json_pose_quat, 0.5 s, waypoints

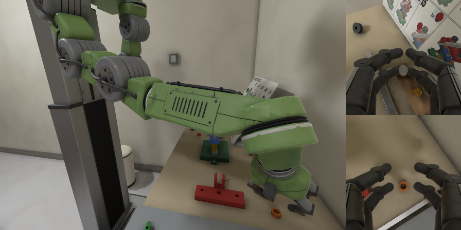R 645 -244 54, 28 50 -82, 88 -48 0, 34, tips 18 -25 147, 18 25 146, -18 25 146, -18 -25 146. L 496 253 57, 37 69 -62, 88 -48 0, 3, tips 19 10 146, 18 -8 145, -18 -15 147, -18 15 147. Base. Camera 513 -601 345, -30 91 -28, 95 29 -6
{"right": {"position": [0.645, -0.244, 0.054], "rotation": [0.153, -0.820, -0.487, -0.259], "gripper": 0.034, "thumb": [0.018, -0.025, 0.147], "index": [0.018, 0.025, 0.146], "middle": [-0.018, 0.025, 0.146], "ring": [-0.018, -0.025, 0.146]}, "left": {"position": [0.496, 0.253, 0.057], "rotation": [0.224, -0.773, -0.460, -0.375], "gripper": 0.003, "thumb": [0.019, 0.010, 0.146], "index": [0.018, -0.008, 0.145], "middle": [-0.018, -0.015, 0.147], "ring": [-0.018, 0.015, 0.147]}, "base": [0.000, 0.000, 0.000]}

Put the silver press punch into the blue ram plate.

{"right": {"position": [0.644, -0.245, 0.053], "gripper": 0.035, "thumb": [0.018, -0.026, 0.147]}, "left": {"position": [0.491, 0.251, 0.087], "gripper": 0.000, "thumb": [0.019, 0.004, 0.142], "index": [0.018, 0.002, 0.140], "middle": [-0.018, 0.000, 0.140], "ring": [-0.018, 0.000, 0.140]}}
